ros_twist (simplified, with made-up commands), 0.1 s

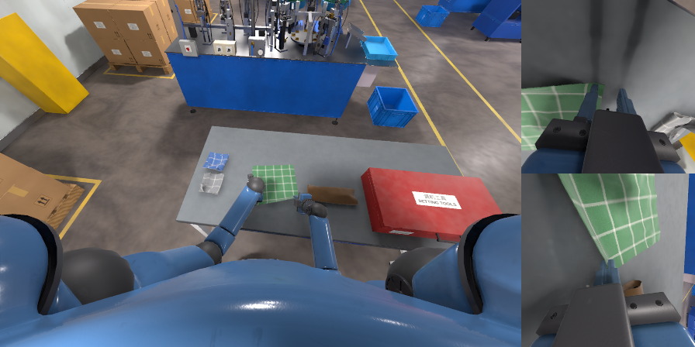R 479 -193 824, 62 17 -76, 78 -8 62, 2. L 460 51 818, 9 14 -99, -1 99 14, 37. Base. Head 0 58. Camera 99 0 1682, 53 0 -85, 0 -100 0

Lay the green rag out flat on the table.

right_twist: {linear: {x: 0.000, y: 0.000, z: 0.000}, angular: {x: 0.00, y: 0.00, z: 0.00}}
right_gripper: {position: 0.019}
left_twist: {linear: {x: 0.000, y: 0.000, z: 0.000}, angular: {x: 0.00, y: 0.00, z: 0.00}}
left_gripper: {position: 0.036}
cmd_vel: {linear: {x: 0.000, y: 0.000}, angular: {z: 0.00}}
head: {pan: 0.00, tilt: 0.00}
